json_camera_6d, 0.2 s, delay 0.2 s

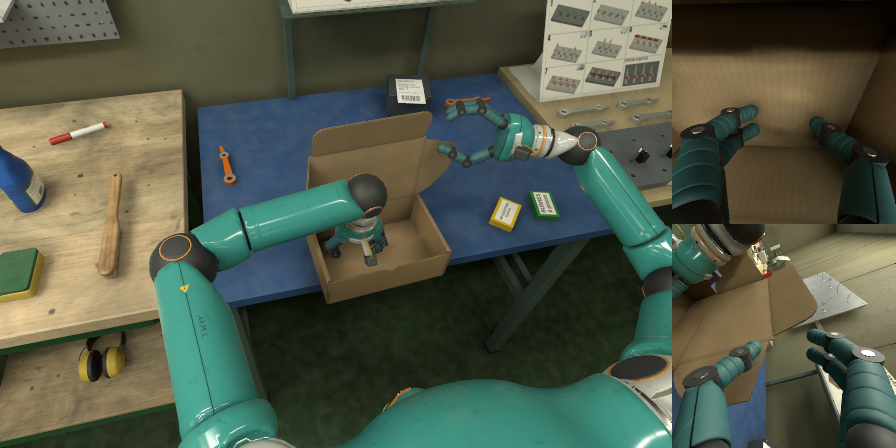R 212 -172 789, -99 -12 6, 6 -81 -58, 50, tips 0 -34 145, 12 33 146, -12 33 146. L 39 55 903, -4 43 90, -97 19 -13, 56, tips 0 37 145, 12 -36 147, -12 -35 146. Base. Camera 1608, 3 -63 -78
{"right": {"position": [0.212, -0.172, 0.789], "rotation": [-0.117, 0.573, -0.811, 0.064, -0.811, -0.582], "gripper": 0.050, "thumb": [0.000, -0.034, 0.145], "index": [0.012, 0.033, 0.146], "middle": [-0.012, 0.033, 0.146]}, "left": {"position": [0.039, 0.055, 0.903], "rotation": [0.228, 0.881, -0.415, -0.973, 0.188, -0.134], "gripper": 0.056, "thumb": [0.000, 0.037, 0.145], "index": [0.012, -0.036, 0.147], "middle": [-0.012, -0.035, 0.146]}, "base": [0.000, 0.000, 0.000]}

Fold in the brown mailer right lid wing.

{"right": {"position": [0.180, -0.173, 0.789], "rotation": [-0.100, 0.378, -0.921, 0.092, -0.918, -0.386], "gripper": 0.050, "thumb": [0.000, -0.034, 0.145], "index": [0.012, 0.033, 0.147], "middle": [-0.012, 0.033, 0.146]}, "left": {"position": [0.034, 0.066, 0.911], "rotation": [0.224, 0.876, -0.428, -0.973, 0.178, -0.146], "gripper": 0.056, "thumb": [0.000, 0.041, 0.146], "index": [0.012, -0.030, 0.147], "middle": [-0.012, -0.036, 0.147]}, "base": [0.000, 0.000, 0.000]}
